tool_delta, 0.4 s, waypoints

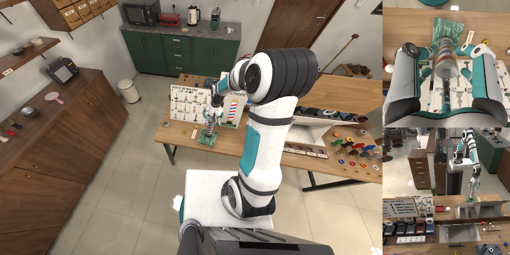R 142 697 515, -1 100 -1, -45 0 89, 71, tips 0 -44 147, 41 -13 147, 26 35 146, -26 35 147, -41 -14 147. Base. Camera 937, 0 84 54, 100 0 0

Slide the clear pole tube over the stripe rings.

R499500495500500500496t500502499i497501499m498498499r501498499l503502499 B500500500
